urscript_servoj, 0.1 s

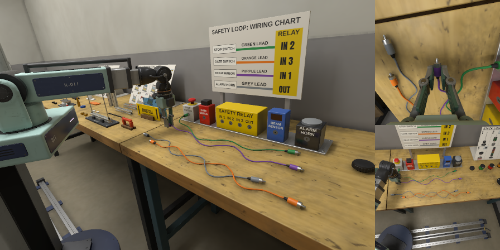R joints -12 87 50 17 0 -87 -106, 563 112 43, 0 0 -100, 88 47 0, 13. Torso joints 611. Base. Camera 487 -793 381, 17 92 -37, 97 -22 -10
servoj([-0.2127, 1.5131, 0.050, 0.017, 0.0038, -1.5154, -1.8436])
rq_move(220)
set_torso([0.611])
set_base([0.000, 0.000, 0.0000])

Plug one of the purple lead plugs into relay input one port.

servoj([-0.1809, 1.5680, 0.056, 0.024, 0.0043, -1.5694, -1.6600])
rq_move(255)
